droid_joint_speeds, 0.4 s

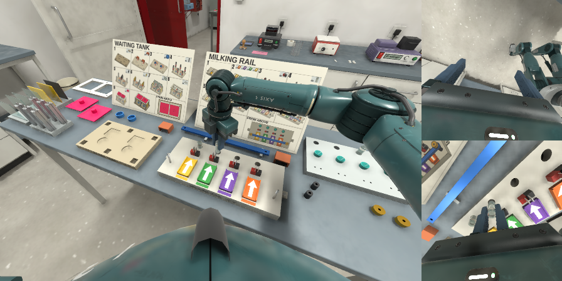R joints 85 16 -89 83 -95 89 119, 488 -26 74, 0 0 -100, -79 -62 0, 16. L joints 94 115 -72 127 -78 109 3, 217 472 206, 0 0 -100, -19 -98 0, 110. Torso joints 402. Base. Head 0 45. Camera 110 0 472, 70 0 -71, 0 -100 0

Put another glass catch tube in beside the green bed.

[-0.05, -0.01, -0.03, -0.02, -0.04, -0.05, -0.01, 0.90, 0.00, 0.00, 0.00, 0.00, 0.00, 0.00, 0.00, 0.00, 0.000, 0.000, 0.000, 0.000, 0.00, 0.00]
